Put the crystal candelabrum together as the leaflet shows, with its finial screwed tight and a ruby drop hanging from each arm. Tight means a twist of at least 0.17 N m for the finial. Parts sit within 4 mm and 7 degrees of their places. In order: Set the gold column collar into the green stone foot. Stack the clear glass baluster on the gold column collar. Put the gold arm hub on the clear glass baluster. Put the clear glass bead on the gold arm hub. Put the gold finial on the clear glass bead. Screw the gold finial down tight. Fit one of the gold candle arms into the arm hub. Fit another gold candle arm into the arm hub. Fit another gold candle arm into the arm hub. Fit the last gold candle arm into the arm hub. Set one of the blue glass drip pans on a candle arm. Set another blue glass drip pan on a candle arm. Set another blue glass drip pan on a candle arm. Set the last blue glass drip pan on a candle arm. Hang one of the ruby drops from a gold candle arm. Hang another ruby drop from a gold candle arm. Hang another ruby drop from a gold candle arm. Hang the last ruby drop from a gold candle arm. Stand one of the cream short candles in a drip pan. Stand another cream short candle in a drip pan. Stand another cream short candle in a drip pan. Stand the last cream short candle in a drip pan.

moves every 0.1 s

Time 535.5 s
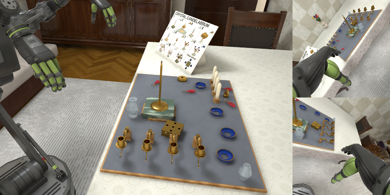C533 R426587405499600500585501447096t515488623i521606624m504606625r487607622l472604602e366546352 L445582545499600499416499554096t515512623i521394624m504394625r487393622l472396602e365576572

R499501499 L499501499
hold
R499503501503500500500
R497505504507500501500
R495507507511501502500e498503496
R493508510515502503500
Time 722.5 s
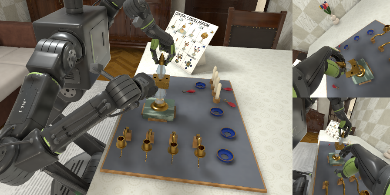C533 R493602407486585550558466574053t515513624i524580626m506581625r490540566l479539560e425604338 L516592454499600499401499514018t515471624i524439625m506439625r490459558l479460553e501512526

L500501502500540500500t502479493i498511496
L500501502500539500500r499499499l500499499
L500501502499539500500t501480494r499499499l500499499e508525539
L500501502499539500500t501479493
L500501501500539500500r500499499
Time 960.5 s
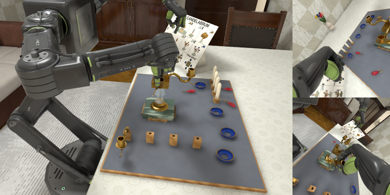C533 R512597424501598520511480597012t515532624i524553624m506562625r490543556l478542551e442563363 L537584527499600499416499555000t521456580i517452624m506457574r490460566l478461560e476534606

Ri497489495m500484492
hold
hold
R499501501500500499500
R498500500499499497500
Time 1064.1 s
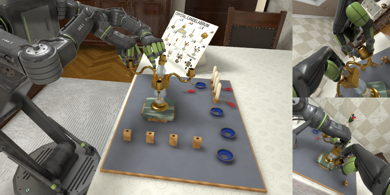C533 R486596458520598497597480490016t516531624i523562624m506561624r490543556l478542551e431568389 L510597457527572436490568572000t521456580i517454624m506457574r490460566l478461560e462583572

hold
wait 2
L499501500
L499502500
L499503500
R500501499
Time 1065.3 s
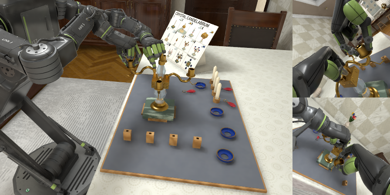C533 R486596458519598497598481490016t516531624i523562624m507561624r490543556l478542551e431568389 L510598456527572436490568572000t521456580i517451625m506457574r490460566l478461560e461585572

R501501499 L500504500
Li499500500
hold
Li500501500
hold
Li500502499
Rt501530487m499488494
Li500502499
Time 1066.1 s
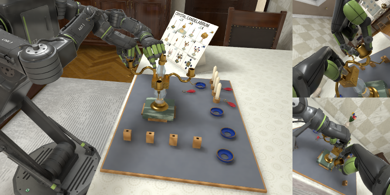C533 R486597458519598497598481490016t516531624i523561624m506561624r490543556l478542551e431568389 L510598456527572436490568572000t521456580i517451625m506457574r490460566l478461560e461585571

R501499500
L500503500i500503499
R501499499 L500504500
L500505500i500504499
Li501505499
L500506500i500504499
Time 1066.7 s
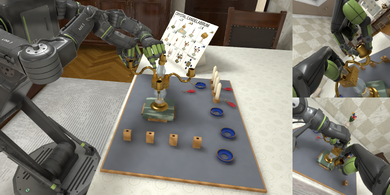C533 R486597458518598497598481490015t515531624i523561624m506561624r490543556l478542551e431568389 L510599456527572436490569572000t521456580i517451625m506457574r490460566l478461560e461586571

Li500503499
L500507500
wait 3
L500506500i501504499
R500498499 L500505500
hold
R500497500 L500504500i500505498
R499497500 L500504501
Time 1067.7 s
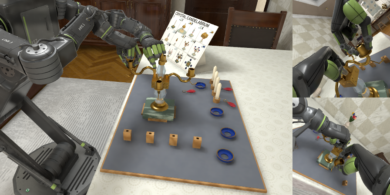C533 R486596458518598497598481490015t515531624i523561624m506561624r490543556l478542551e431568389 L510599456527572435490569572000t521456580i517451625m506457574r490460566l478461560e461586571

L500504501
R499497499
R499496500
R498497500500500500500
hold
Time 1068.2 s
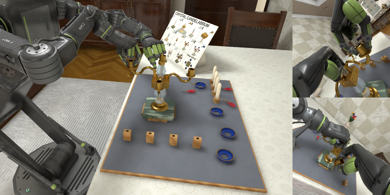C533 R486596458518598497598482490015t515532624i523562624m506561624r490543556l478542551e431568389 L510599457527572435490569572000t521456580i517451625m506457574r490460566l478461560e461586572

hold
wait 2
R498498500501500499500
R498498500502500499500 L499505501i501505498
R497498500503500500500
R497498500504500500500
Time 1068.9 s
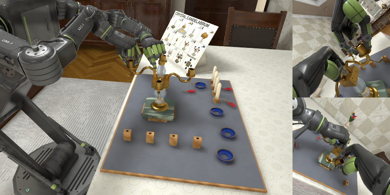C533 R486596458518598500598482489015t515532624i523563624m506562624r490543556l478542551e431568388 L510599457527572435490569572000t521456580i517451625m506457574r490460566l478461560e461586572

R497498500503500499500 L499505500i501504498
R498498500502500499500m500486493 Li501505498
R499498501500500500500
R499498501497500500500 Li500505498
R499498500495500500500 Li502511495
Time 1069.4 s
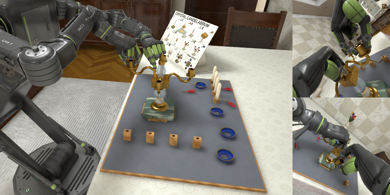C533 R486596458519598499598481489015t515532624i523563625m506562624r490543556l478542551e431569388 L510599457527572436490569572000t521456580i517451625m506457574r490460566l478461560e461586572

R498498500494500501500 Li501507497
R498498500494500501500 Li502513495
R497498500495500500500 Li501508497
R498498500499500500500 Li503514494
R498498500502499500500 L499506501i502512495
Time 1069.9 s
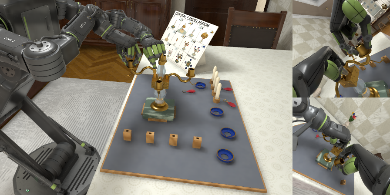C533 R486596458517598493598482490015t515532624i523563625m506562624r490543556l478542551e432567391 L510598456527571435490569572000t521456580i517453624m506457574r490460566l478461560e461586572

R499498499504500499500
R499498499504500499500 Li502512494
hold
R499498500t503528488 Li502513494
Li500514494
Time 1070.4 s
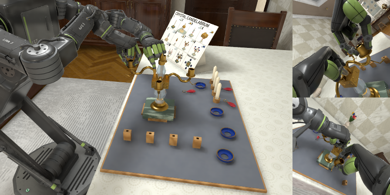C533 R486596458518598497598482490015t515532624i523563625m506562624r490543556l478542551e431568389 L510598456527571435490569572000t521456580i518455624m506457574r490460566l478461560e461586572

Li501511495
Li502510495
Li502508496
hold
L500506502
R499498500 L500505502i501508496
L500503502i501507497
L499502501i499508496
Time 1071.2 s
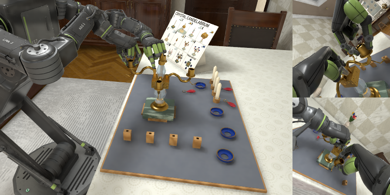C533 R486596458518598497598482490015t515532624i523563625m506562624r490543556l478542551e431568389 L511598457527572435490569572000t521457581i522457623m506457574r490460566l478461560e461586572

L498502500i497505497
L499501500i501506497
Li501506497
R498498500501499500500 Li499500500
Li499502499
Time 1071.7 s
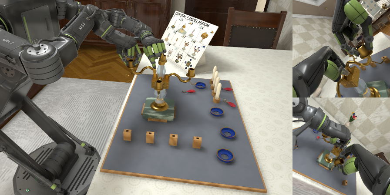C533 R486596458518598497598482490015t515532624i523563625m506562624r490543556l478542551e431568389 L511598457527572436490568572000t521456580i519460621m506457574r490460566l478461560e461585572

L499502500i500501500
R498499500500500500500 Li499500500
Li499499500
Li498498500
Li497494501
Li497494502
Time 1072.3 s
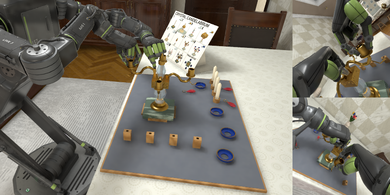C533 R486596458517598498598482490015t515532624i523563625m506562624r490543556l478542551e431568389 L511598457527572436490568572000t521456580i518457622m506457574r490460566l478461560e461585572

Li497495502
Li496496501
Li499503499
Li500501500
Li499498501
L498499500i500498501
Li500501500
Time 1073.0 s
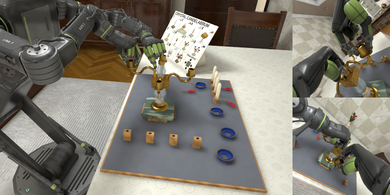C533 R486596458517598498598482491015t515532624i523563625m506562624r490543556l478542551e431568389 L511598457527572436490568572000t521456580i517450625m506457574r490460566l478461560e461585572

hold
hold
L498501500
L498502499
L498503499
L499503500
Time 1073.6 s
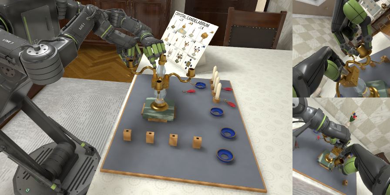C533 R486596458517598498598482491015t515532624i523563625m506562624r490543556l478542551e431568389 L510598457527572436490568572000t521456580i517452624m506457574r490460566l478461560e461585572

hold
L498503500
L498504500
Rm500485492
L499504500
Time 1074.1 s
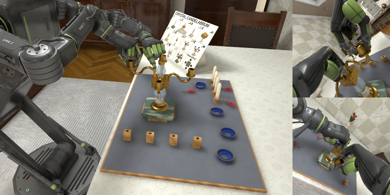C533 R486596458517598498598482490015t515532624i523563625m506562624r490543556l478542551e431568389 L510599457527572436490568572000t521456580i517451625m506457574r490460566l478461560e461586572

L499504499
hold
L499504499
Li500503499
hold
Li501503499
hold
Li501504499
L499503499
L499501499
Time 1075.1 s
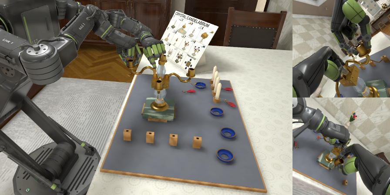C533 R486596458517598497598482490015t516532624i524563625m507562624r490543556l478542551e431568389 L510599457527572436490569572000t521456580i518451625m506457574r490460566l478461560e461586572

L499500499i500504499
L498500499
L498499500
R499499500 L499499500
L499499500
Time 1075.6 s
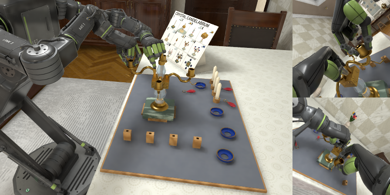C533 R486596458517598498598482490015t516532624i524563625m507562624r490543556l478542551e431568389 L510598457527572436490568573000t521456580i518454624m506457574r490460566l478461560e461585572

R500499500
Li500499500
R501499500 Li500498501
hold
Li500499501
hold
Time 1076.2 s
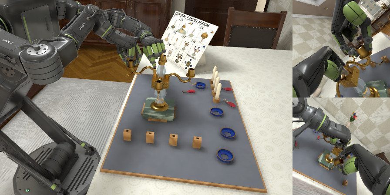C533 R487596458517598498598483491016t516532624i524563624m507561624r490543556l478542551e431568389 L510598457527572436490568573000t521456580i518453624m506457574r490460566l478461560e461585572

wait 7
R499499499
hold
R498500499
hold
Rt500528489m499486493
R497499500 L499501500
R497500500
R497500500
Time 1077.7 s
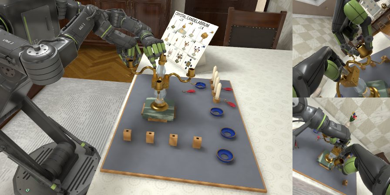C533 R486596458518598498598482490015t515532624i523563624m506562624r490543556l478542551e431568389 L511598457527572436490568572000t521456580i518454624m506457574r490460566l478461560e461585572

R496500500
Li499498501
hold
Li499498501
hold
hold
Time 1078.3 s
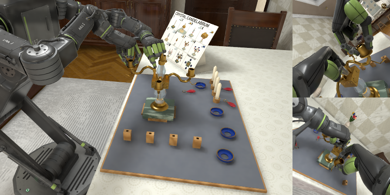C533 R486596458518598498598482490015t515532624i523563625m506562624r490543556l478542551e431568389 L510598457527572436490568572000t521456580i517452625m506457574r490460566l478461560e461585572

hold
R499500500 L499501500
L499502500
L499503500
R499501500 L499503500
L499504500
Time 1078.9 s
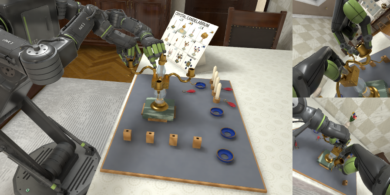C533 R486596458518598498598482490015t515532624i523563624m506562624r490543556l478542551e431568389 L510598457527572436490568572000t521456580i517451625m506457574r490460566l478461560e461586572

R499501499 L499504500
R499502499 L498504499
R499502499 L498505499i500501500
L499505499
R499501499 L499504500
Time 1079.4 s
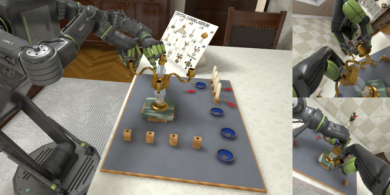C533 R486597458517598498598483490015t515532624i523563624m506562624r490543556l478542551e431569389 L510599457527572436490568572000t521456580i517450625m506457574r490460566l478461560e461586572

L499504500i500502499
Li500503499
R499500500 Li500503499
Rt504528487i498487496m500488495 Li500501500
L499501500
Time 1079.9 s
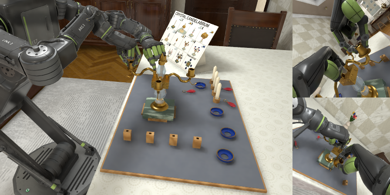C533 R486597458517598498598482490008t515537623i524560624m506559623r490543556l478542551e431569389 L510600457527572436490568573000t521456580i517452625m506457574r490460566l478461560e461587572

hold
Ri497487495m499488494
Rt502521491i498490496m499491496
Rt501507498i499497499m500497499
Rt500499500i501501500m501501500
R500501499t500497500i500503500m501504500
Rt500496500i500505500m500506500
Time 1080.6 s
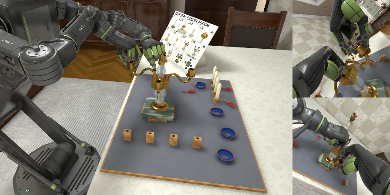C533 R486597458518598498598482491014t515533623i524562624m507562624r490543556l478542551e431569389 L510600457527572436490568572000t521456580i517452624m506457574r490460566l478461560e460587572

Rt500491501i500509501m500509501r500498504l500498504
Rt500490501i500510501r500497506
Rt500494500i500503500r500498506l500499505
Rt500494500i500503500m500505501r500500506l501499505
Rt500492500i500506500m500508500
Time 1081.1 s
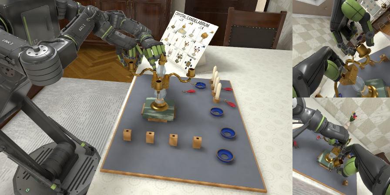C533 R487597458518598498598482491035t515522624i524572625m507572625r490540564l479539558e431569389 L510600457527572436490568572000t521456580i517453624m506457574r490460566l478461560e461587572

Rm500507500l500500503
Rr500500501
Rl500500501
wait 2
R498500500 L499502500
R498498500
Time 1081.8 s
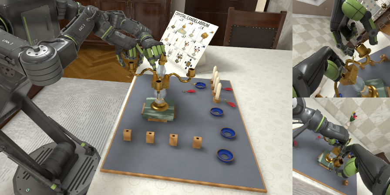C533 R486597458517598498598482491046t515516624i524577625m507577625r490540566l479539560e431569389 L510600457527572436490568572000t521456580i517453624m506457574r490460566l478461560e460587572

R498496500 L499503500
R498494499
R498492499 L499503499
R498490500e501487500 L499503499
R497489500 L499503499
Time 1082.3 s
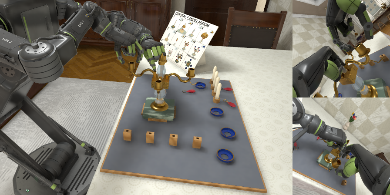C533 R486593458517598498598482491046t515516624i524577625m507577625r490540566l479539560e431566389 L510601457527572436490568572000t521456580i517453624m506457574r490460566l478461560e460588572

R496489500 L500503499
R496490500 L500503500
R497490500
R498493499
R498495499
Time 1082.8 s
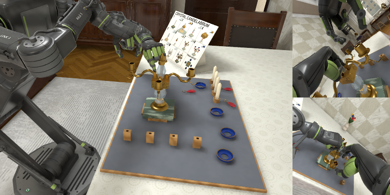C533 R485587458518598498598482491046t515516624i524577625m507577625r490540566l478539560e432563389 L510602457527572436490568573000t521456580i517453624m506457574r490460566l478461560e460588572

hold
hold
hold
hold
hold
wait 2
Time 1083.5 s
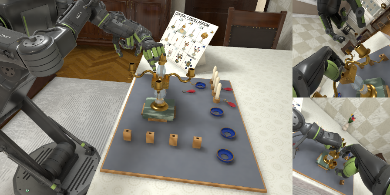C533 R484586458517598498598482491046t515516624i524577625m507577625r490540566l478539560e432562389 L510602457527572436490568573000t521456580i517453624m506457574r490460566l478461560e460588572

hold
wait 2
L499502500
L499503500
L499504499
L498504499
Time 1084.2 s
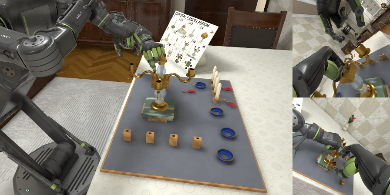C533 R485586458517598498598482491046t515516624i524577625m507577625r490540566l479539560e432562389 L510602457527572436490568572000t521456580i517453624m506457574r490460566l478461560e460589572

L498505500
L499505500
L499505500
hold
L498503499
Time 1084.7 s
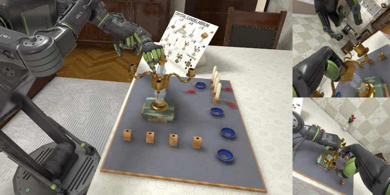C533 R485586458517598498598482491046t515516624i524577625m507577625r490540566l479539560e432562389 L510604458527572436490568572000t521456580i517452625m506457574r490460566l478461560e459590572

L498503499
L499504499
hold
hold
hold
hold
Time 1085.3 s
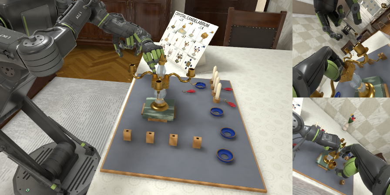C533 R484586458518598498598482491046t515516624i524577625m507577625r490540566l479539560e432562389 L510604458527572436490568572000t521456580i517451625m506457574r490460566l478461560e459591571

R499500496500499501500 L498500501501500500500
R498498493t500499500i500502500m499501500 L497495503e504484506
R497496486500499501500 L496487507501499501500
R496494480500498501500t500498500i500502500m500502500 L494479512502499501500
R497493475500497502500 L493473517503498502500
